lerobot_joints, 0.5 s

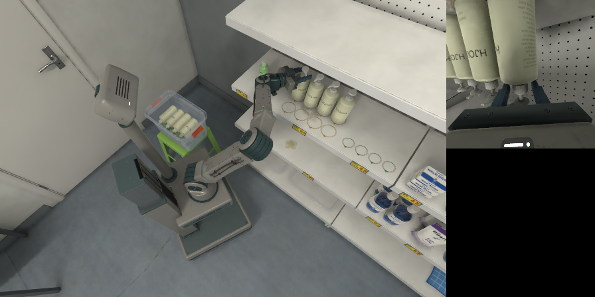R joints 32 42 80 103 -135 63 106, 719 155 1056, 99 -8 -11, 8 100 1, 46. Torso joints 329. Base. Camera 83 -446 1890, 13 45 -88, 90 -43 -9
{"j1.pos": 32.5, "j2.pos": 42.3, "j3.pos": 79.8, "j4.pos": 103.5, "j5.pos": -135.0, "j6.pos": 63.2, "j7.pos": 106.1, "grip.pos": 42, "t1.pos": 329.0, "forward.pos": 0.0, "left.pos": 0.0, "turn_left.pos": 0.0}

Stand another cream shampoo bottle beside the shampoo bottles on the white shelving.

{"j1.pos": 45.4, "j2.pos": 47.7, "j3.pos": 87.4, "j4.pos": 106.0, "j5.pos": -145.2, "j6.pos": 37.4, "j7.pos": 102.7, "grip.pos": 42, "t1.pos": 328.9, "forward.pos": -0.1, "left.pos": 0.0, "turn_left.pos": 0.0}
